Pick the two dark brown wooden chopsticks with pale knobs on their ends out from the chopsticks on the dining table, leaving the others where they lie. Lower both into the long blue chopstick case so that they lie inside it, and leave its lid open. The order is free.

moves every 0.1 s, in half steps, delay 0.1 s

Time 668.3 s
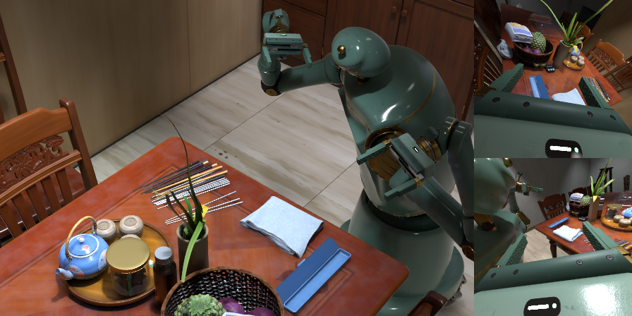C539 R541759674514506401402489486110e535824749 L578754542412530464459490591110e650801538

hold
R503496500e503494506 L503496500e507496504
R504486501e509480519 L504486501e523486513
R504474501e517466526 L507476501e535472518
R506464503500500503500e524454527 L507464501500500503500e538460518
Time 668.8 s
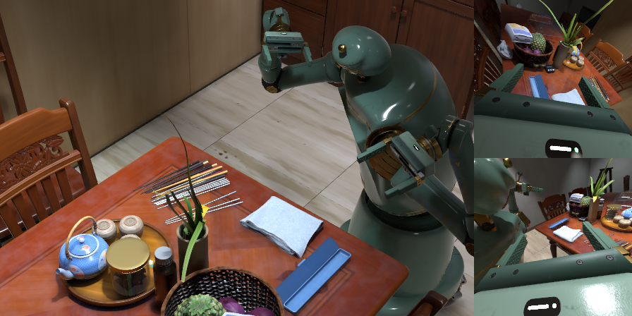C539 R541757674514507401402489485110e535823751 L578752542412530464459490591110e653799539

R504456501e525446526 L504456501e536450514
R503448500e522438523 L503448500e534438510
R503448500e521440519 L503448500e531436507
R501450501e521442516 L503450500e529440504
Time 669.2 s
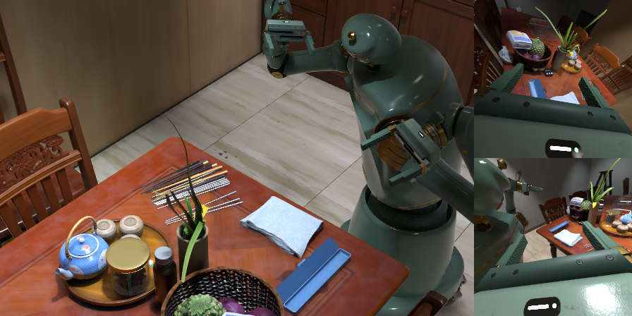C539 R542746674514507401402488485110e540811756 L579742542411529464460490591110e660788542

R501458501e523452513 L501458501e524448503
R500460500e523454510 L501460501e520450502
R501460499e522452509 L501458501e520448502
R500458500e520450510 L500456500e521446500
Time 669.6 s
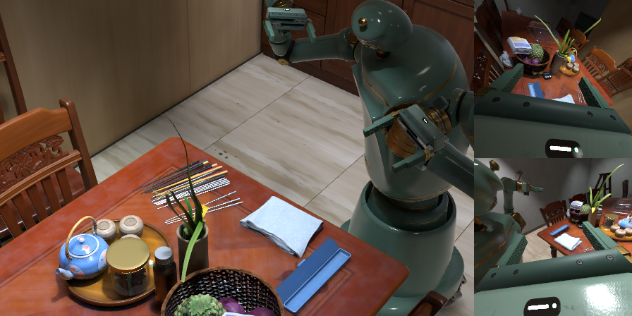C539 R542737674514507401402488485110e545799759 L579732543411529464460490591110e666776543

R501460501e520452510 L500460500e518450501
R500460500e519452509 L501460501e517450499
R500462500e519454506 L501460501e517450499
R500460500e519454506 L500460500e518448501
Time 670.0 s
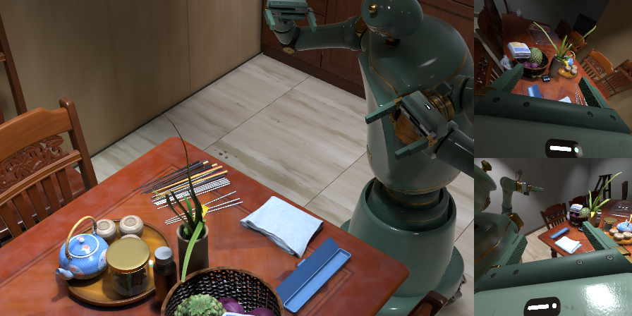C539 R542727674514507401402488485110e550786761 L579722543411529464460490591110e671761543

R500458500e519450506 L500456500e518444501
R500458500e519450506 L500458500e517444499
R499458501e517450508 L500458500e520440502
R499460501e517452508 L499460499e533432517
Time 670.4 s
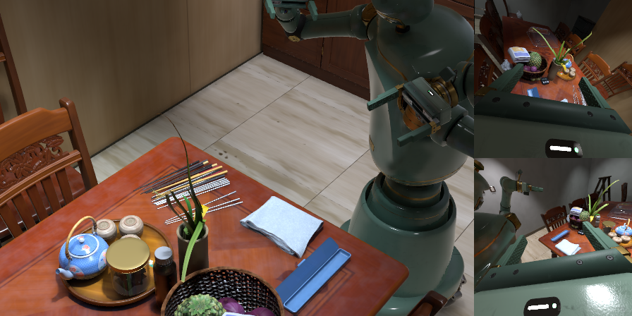C539 R542718674514507401402488485110e554775763 L579713542411529464460490591110e675748543

R499460501e517450508 L500458500500500500500e551416536
R500464500e517452508 L500460500e556410543
R497468500e520454508 L500466500500500500500e548416539
R497478500500500497500e519464509 L499478501e537432531
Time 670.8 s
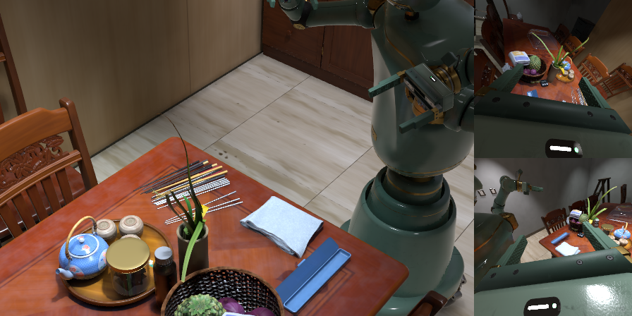C539 R541711674514506401402488485110e556767764 L578706542412529464459490591110e683734549

R497490500e513478509 L497490500e524454524
Le511480515
hold
hold
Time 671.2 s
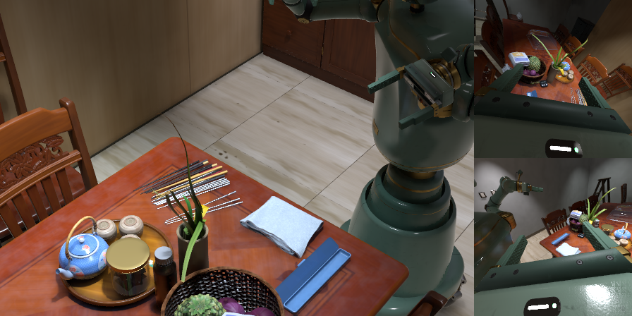C539 R540709674514506401402489485110e559762765 L578704542412530464459490591110e689723554

L503496500500500500500
hold
L499498501
R500498500 L493498505500504500500
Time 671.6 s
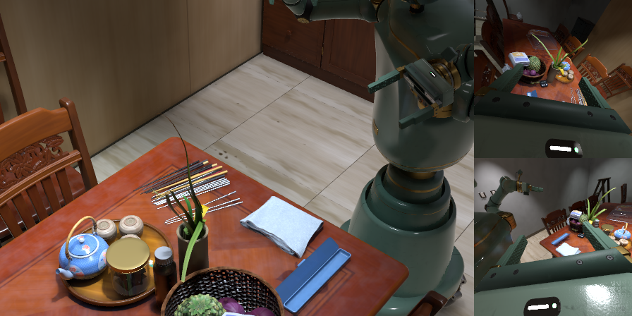C539 R541709674514506401402489485110e559762765 L578704542412530464459490591110e689723554

L486498509500510500500
L477498517499516501500e485500484
L466498526500522503500e479498478
L456496533500528503500e472498469
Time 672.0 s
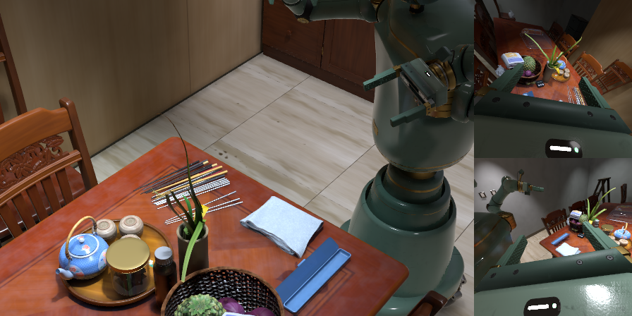C539 R541709674514506401402489485110e559762765 L574704545409529472468490594110e687723551

L448494539500532506500e463496463
L441492549500538508500e456498457
L439490558503540511500e446502453
L435488565506544514500e437504450
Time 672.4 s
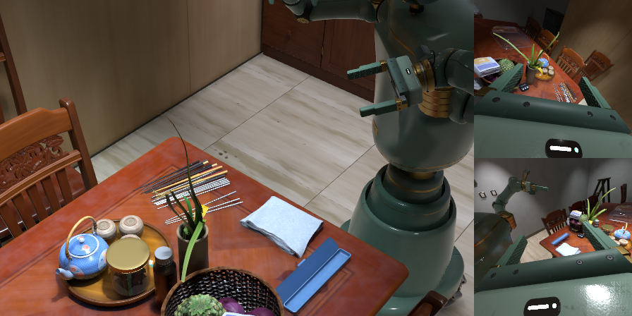C539 R541709674514506401402489485110e559762765 L562702555403525496493489599110e679722544

L432488568506546517500e428506451
L434484572509546519500e421508453
L434480575515546522500e410512453
L434478575520544526500e403516458
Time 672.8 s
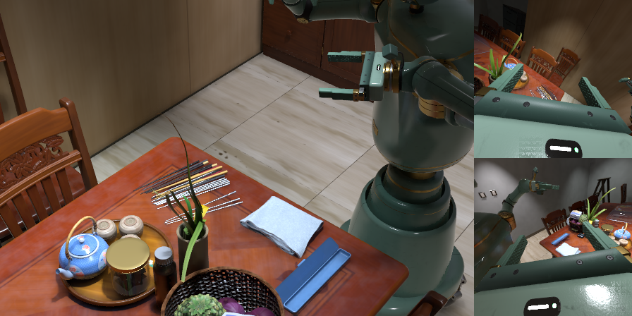C539 R541709674514506401402489485110e559762765 L547699570406512530528484595110e663723533

L430480574524540527500e394520462
L428482570530534527500e384526470
L425486564532528527500
L421494560535520524500
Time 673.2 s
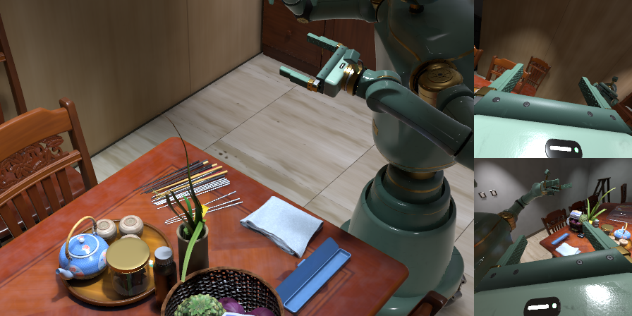C539 R541709674514506401402489485110e559762765 L532695585418487556557476578110e640727524

L415508555538512518500
L410522554540504512500e373550514
L405540554538496505500e370558530
L399564557535488497500e379564541
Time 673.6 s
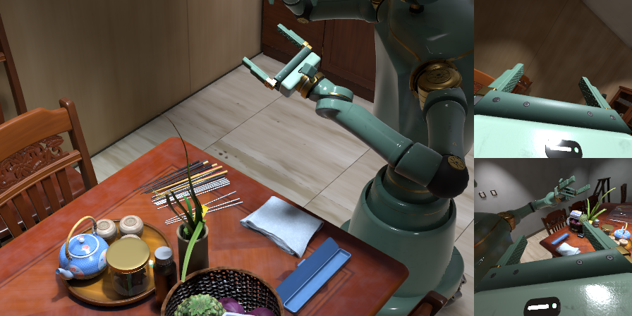C539 R541709674514506401402489485110e559762765 L512698597426461554567463565110e613736525

L404584567528482490500
L414606579522478482500
L425624591514476475500
L438636603506476470500
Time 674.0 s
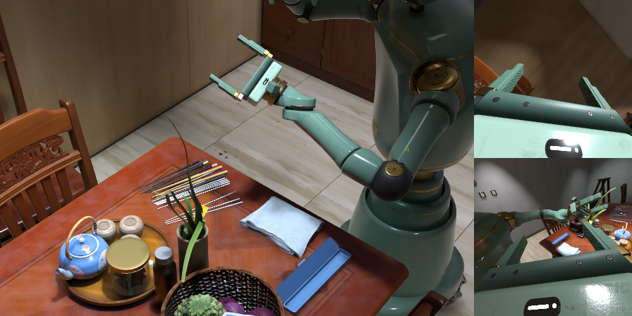C539 R540709674514506401402489485110e559762765 L490721615414461534551443564110e582752540

L454644612497476465500
L465642606491474459500
L466634585491470451500
L466622561492468444500
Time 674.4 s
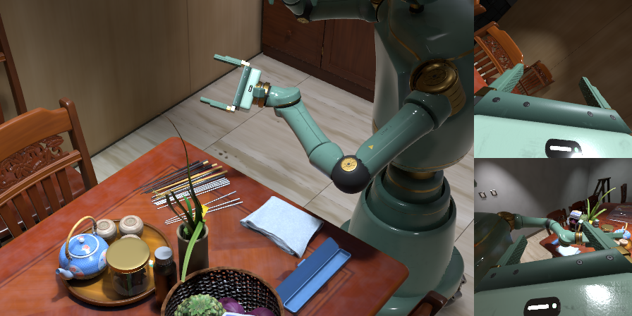C539 R540709674514506401402489485110e559762765 L481747634403485520525436573110e570763557

L474610544492468441500e459524601
L490600537490474440500e467512592
L509592541486482441500e476508586
L522584544483486441500e483506584
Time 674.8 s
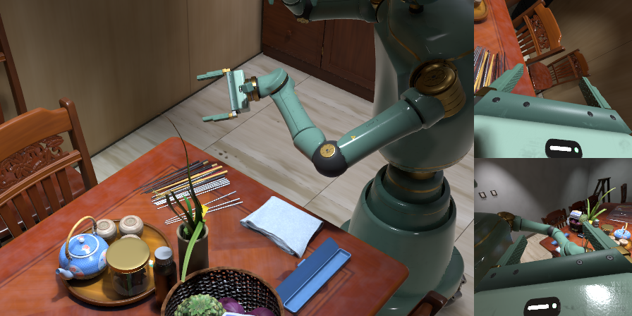C539 R540709674514506401402489485110e559762765 L477773645406533497477443579110e560769583

L531574540482490443500e487502580
L535562530483490447500e490496570
L537552515482490451500e491494560
L533538503481490458500e494492551
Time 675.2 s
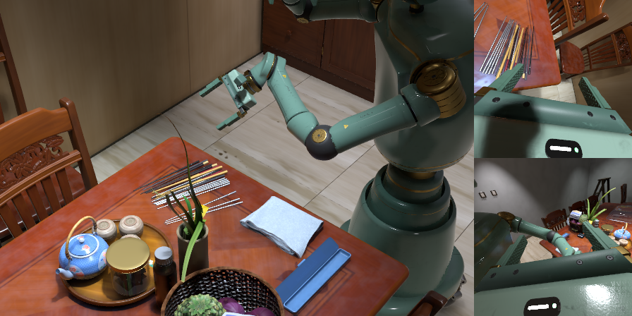C539 R540709674514506401402489485110e559762765 L483787651423562485455464582110e558769596

L527528495483490465500e496490543
L522518491486490471500e496488534
L521512489488490475500e496490529
L518508489488492481500e497492524
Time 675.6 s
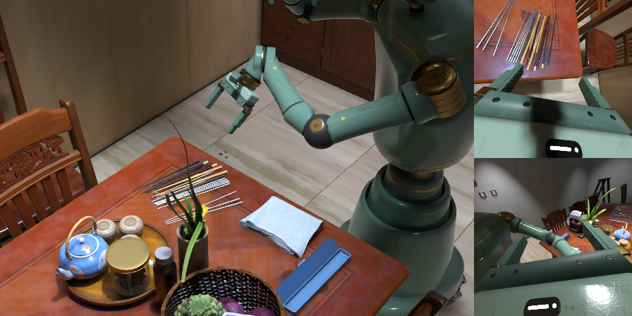C539 R541709674514506401402489485110e559762765 L488793650443577472443487581110e557767605

L515504492489496485500e499494518
L513502495492498488500e499494516
L508500497497498492500
L504500498498498496500
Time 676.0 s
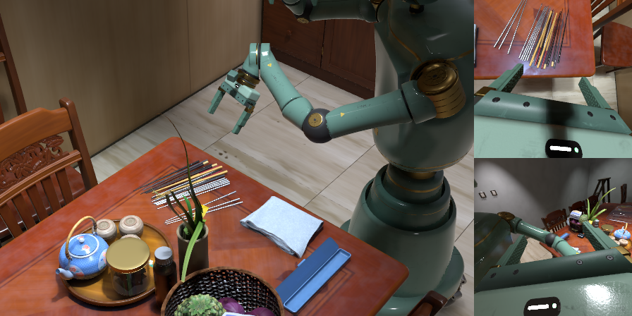C539 R541709674514506401402489485110e559762765 L491794649452580465440499580110e556766609

hold
hold
hold
hold
L497514497500500500486
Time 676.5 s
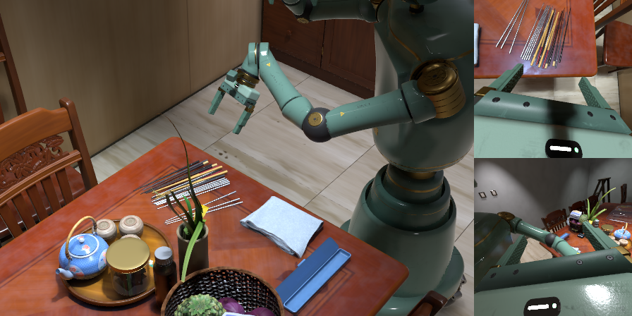C539 R540709674514506401402489485110e559762765 L491794649453581464439500579110e556766610

L493530496500500500463
L488544495
L486552495500500500469
L486556495
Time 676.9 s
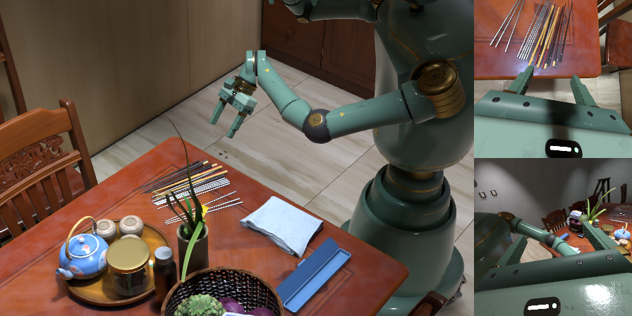C539 R540709674514506401402489485110e559762765 L489803648454581464439500579049e557767610

L486558495500502500477
L486556495
L487554496503500500487
L490546496
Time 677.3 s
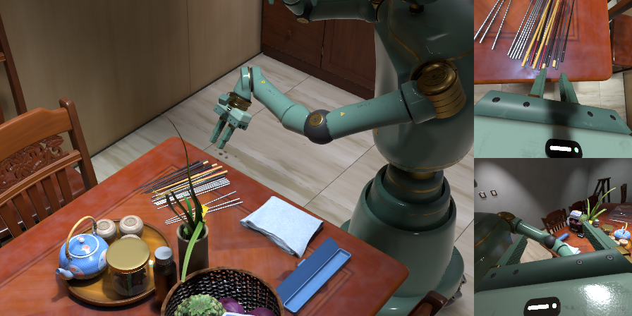C539 R540709674514506401402489485110e559762765 L486814647454581464439501579014e557768611

L491536495
L496518499
hold
L501500501
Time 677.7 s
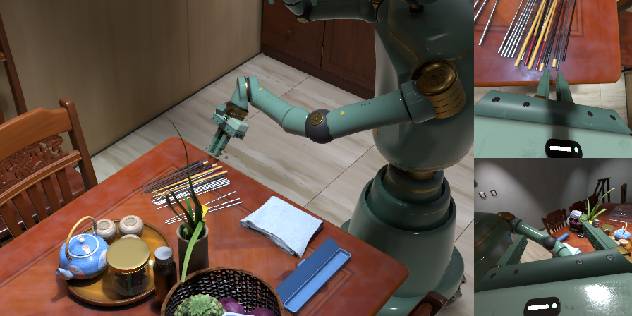C539 R540709674514506401402489485110e559762765 L484821646454581465439500579013e558769613

L501500499
hold
hold
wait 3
L499502499
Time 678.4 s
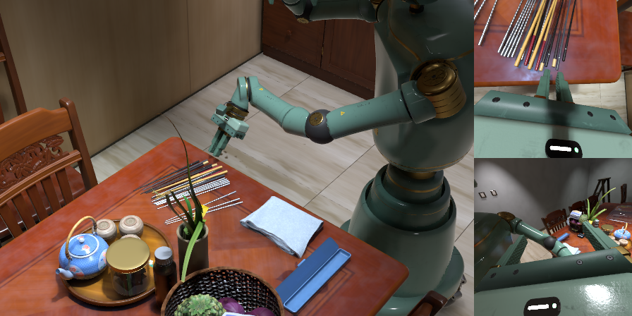C539 R540709674514506401402489485110e559762765 L484821646454581465439500579013e558769613

L497506497
L497508497
L497510497
L497510494
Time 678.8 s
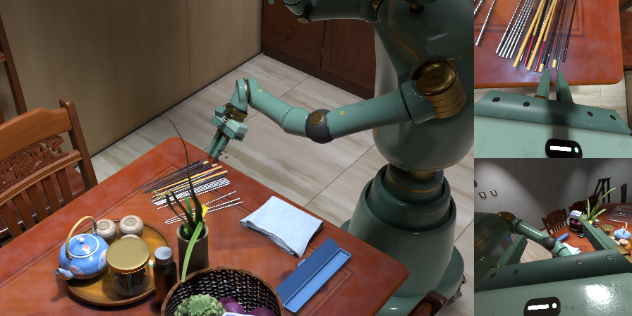C539 R540709674514506401402489485110e559762765 L483823645454581465439500579013e558769613

L497508494
L494506495
L493504493
L493502493
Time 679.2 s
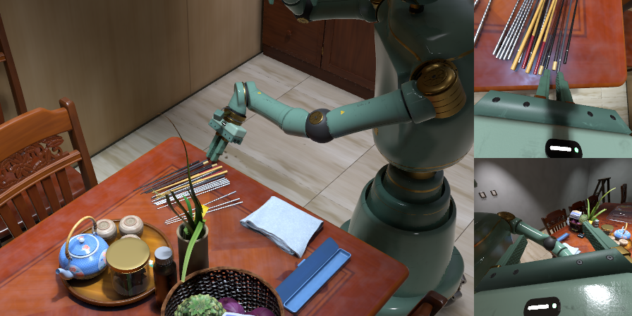C539 R540709674514506401402489485110e559762765 L482824644454581465439500579013e558769613

L491500492
L491498492
L491498492
L491498492
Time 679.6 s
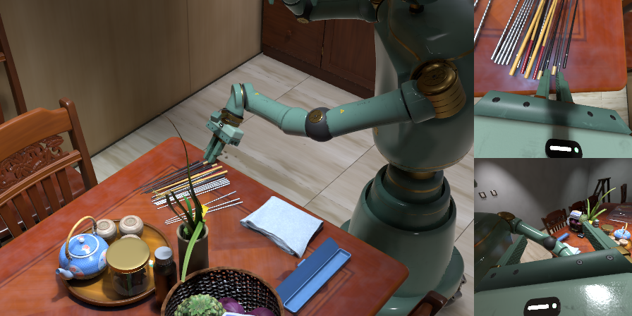C539 R541709674514506401402489485110e559762765 L480825643454581465439500579013e558768614

L491500492499500499500
L490500493
L493500493
L496500496
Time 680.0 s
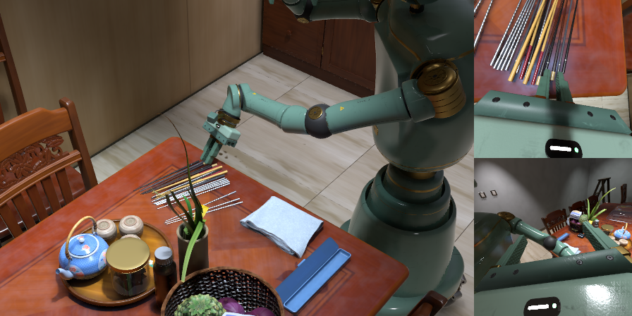C539 R541709674514506401402489485110e559762765 L478824641454582464439501579013e557766615

hold
hold
L500500500501500501487
hold
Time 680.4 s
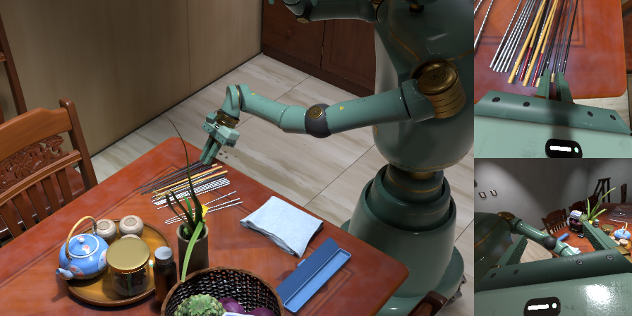C539 R541709674514506401402489485110e559762765 L477824641454581464439501579013e557766615

hold
hold
hold
L503494500
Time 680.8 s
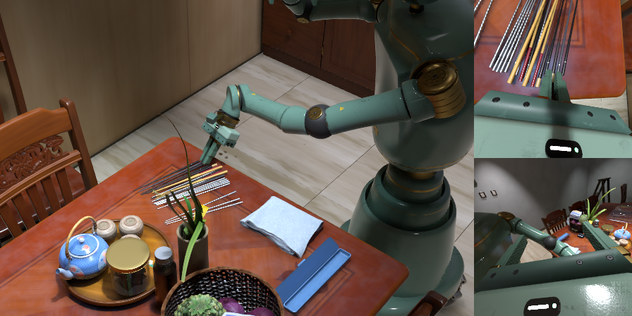C539 R541709674514506401402489485110e559762765 L477824641454581465439500579007e557767615

L504488501
L501482501
L501482501
L503482500
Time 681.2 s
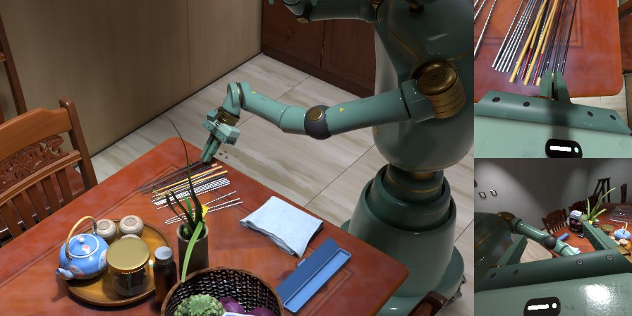C539 R541709674514506401402489485110e559762765 L478821641454582465439500579007e557766613

L504484501
L503482503
L503482503
L503484503
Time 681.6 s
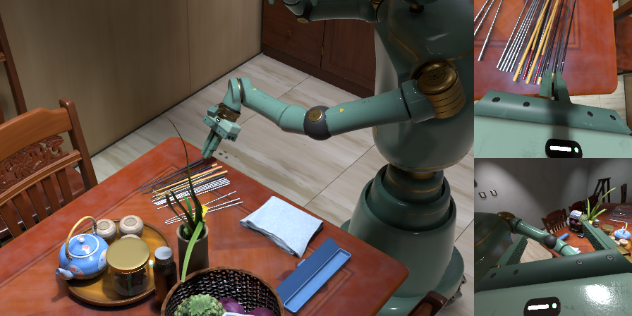C539 R540709674514506401402489485110e559762765 L478818642454582465439500579007e557766612

L503486500
L503488500
hold
L500498500
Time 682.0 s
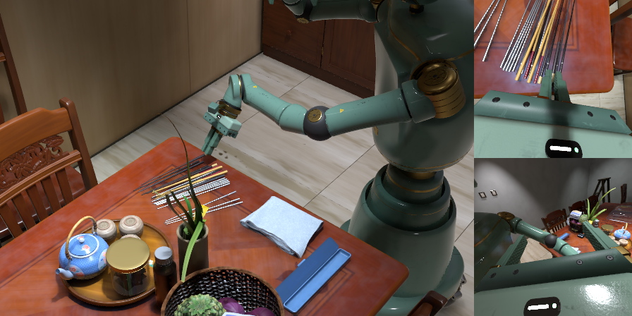C539 R541709674514506401402489485110e559762765 L479816642454582465439500579007e556766612

hold
R503498500
R504486498e506480508 L501486501e506494505
R506470500500500503500e512456514 L501466501e518484516
R507456501e515444513 L503454500499500501500e524472524
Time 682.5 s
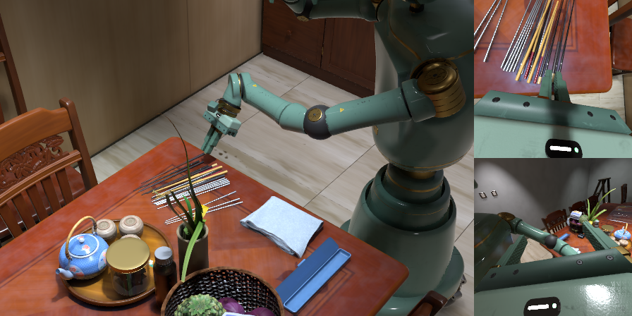C539 R541707674514506401402489485110e559760766 L478814642454582465439500579007e557765612

R504454501e516442509 L506454500e525468526
R497464500e517450508 L503466500e524466527
R494480500e513466506 L500484500499502499500e518478525
R497494500500502497500 L501496501e512496516
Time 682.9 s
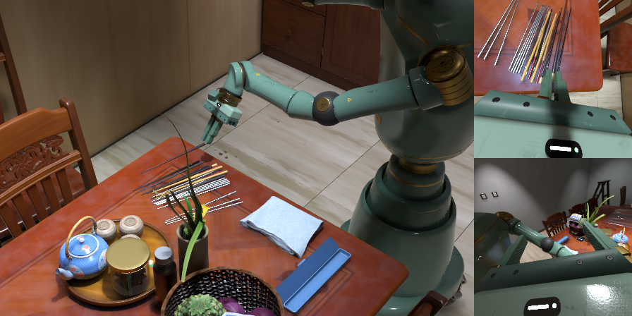C539 R541698674514506401402488485110e562748768 L479805642454581464439500579007e562758618

L503502500500500500500e506508505
R499500499500500500500 Le500504500
R501498499 L500498500
hold
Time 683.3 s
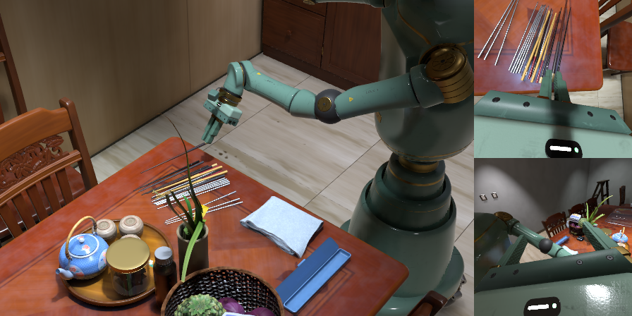C539 R540698674514506401402489486110e563746769 L479805642454581465440500580007e563758620

L507496495
L518494484500498500500
L534496466
L553494448500496500500
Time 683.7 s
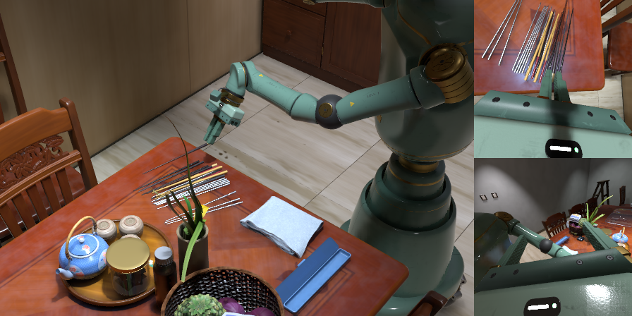C539 R541698674514506401402489486110e563746769 L482805638454581465439500579007e565763614

L568494435500494500500
L575496427499492499500
L574500424499492499500
L576504426499492499500
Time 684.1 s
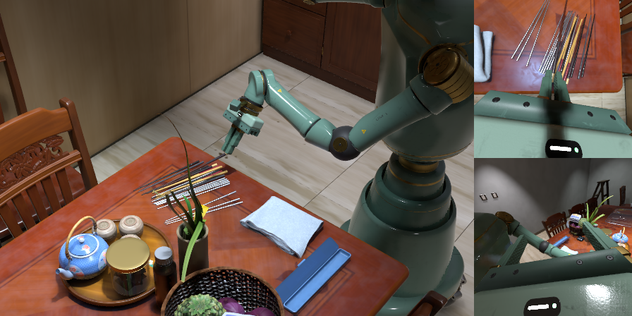C539 R541698674514506401402489486110e563746769 L496804626455581463437500577007e573776603

L579506423499492499500
L577506424499494499500
L577506424499494499500
L576506426499492499500
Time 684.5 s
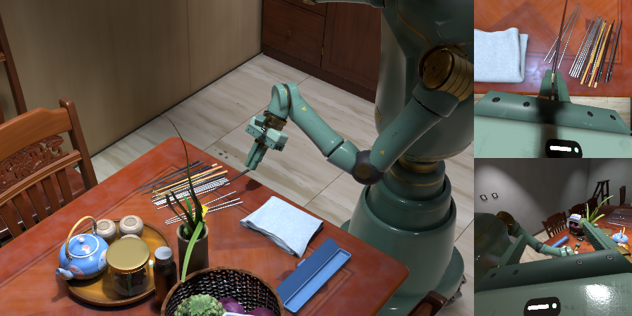C539 R541698674514506401402489486110e563746769 L512805610456581462434499575007e588787593

L577508424499492499500
L576508426499492499500
L577508424501492499500
L577506427501494499500
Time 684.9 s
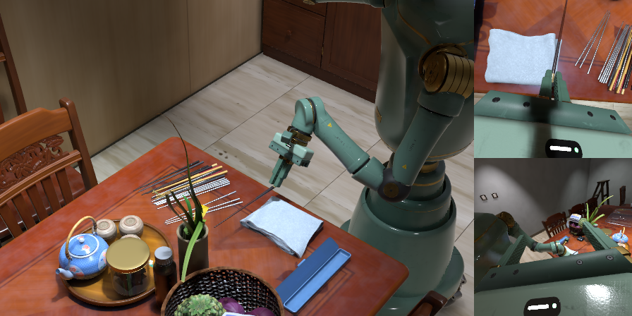C539 R541698674514506401402489486110e563746769 L529806594458581459430500571007e604794583

L580506424499494499500
L577508424499492499500e580488430
L577508424499492499500e582476426
L579508423500494497500e589464424
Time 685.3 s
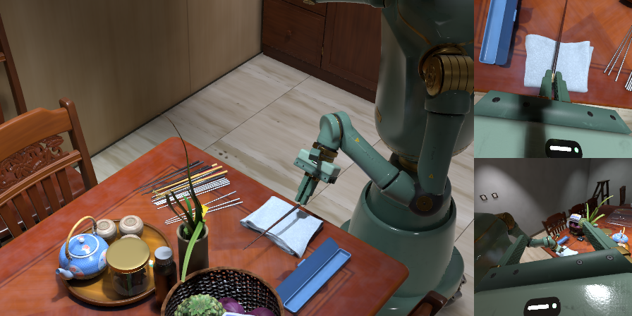C539 R541698674514506401402489486110e563747769 L546807578460581457427500568007e622793569

L577506427501494499500
L575506430500492500500
L565506438
L547504454499496499500
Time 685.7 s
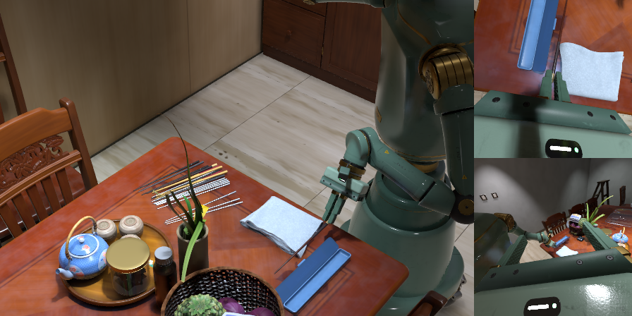C539 R541698674514506401402489486110e563746769 L562809563462581456424500565007e641783553

L530502470
hold
hold
hold
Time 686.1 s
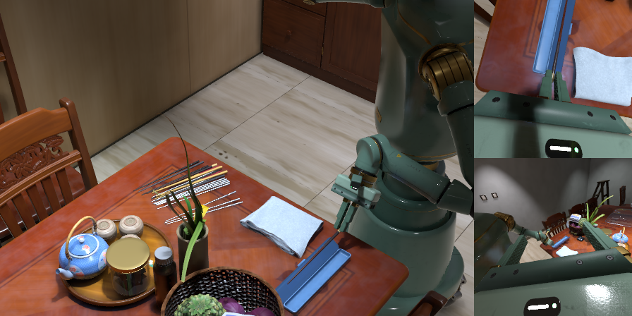C539 R541698674514506401402489486110e563746769 L567809558463581455423500564007e649774546

L504500496
L505502491
L505504488
L504504487
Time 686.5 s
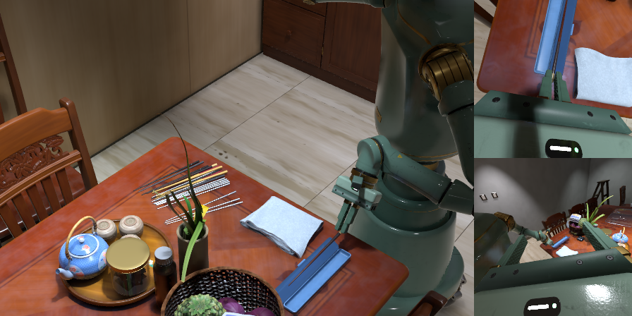C539 R541698674514506401402489486110e563746769 L567810557463582455423500564007e650773545

L505502488
L507502490
L506504487503502500500
L505504486
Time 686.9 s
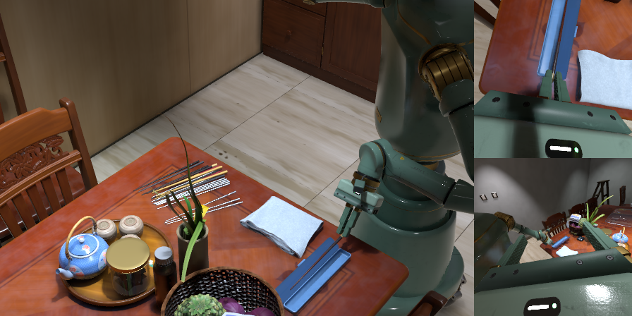C539 R541698674514506401402489486110e563746769 L568811554463582456424500564007e651770543

L505506486
L505510488
L504512490501500499500
L501512490
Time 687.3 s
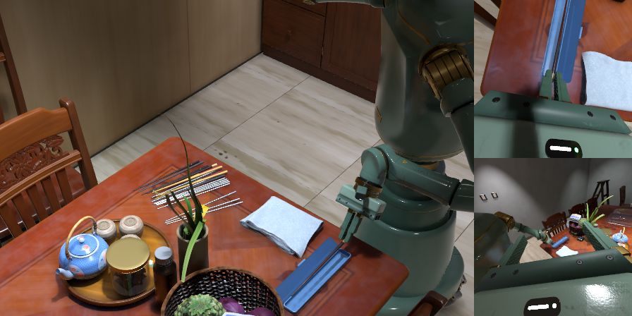C539 R541698674514506401402489486110e563746769 L569813551463582457424500565007e653766541

L500514494501500499500
L500514497501500499500
L499512499501500499500
L498512496501500499500
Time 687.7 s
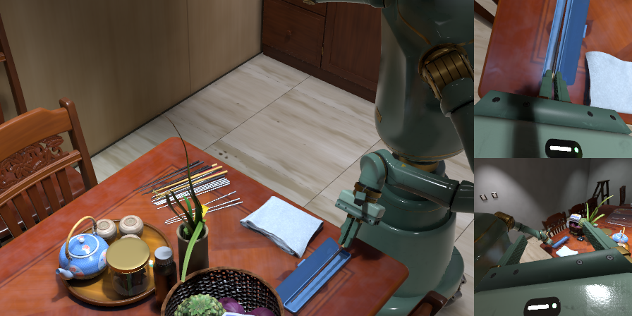C539 R541698674514506401402489486110e563746769 L569816550464583458424500565007e653766540

L498512496501500499500
L499512499503500500500
L499510499
L497510497
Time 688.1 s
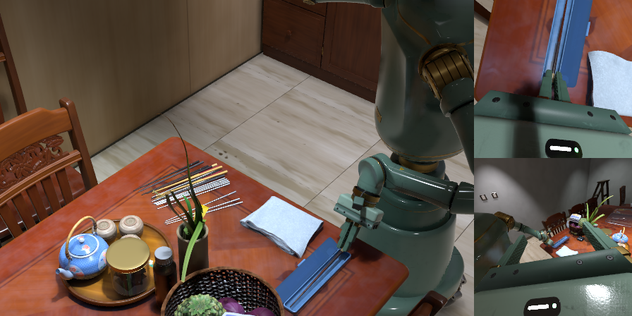C539 R541698674514506401402489486110e563746769 L568818549465584459424500565007e653766540

L496510496
L498510496500500500515e500508506
L501506499501500499505
L500502500
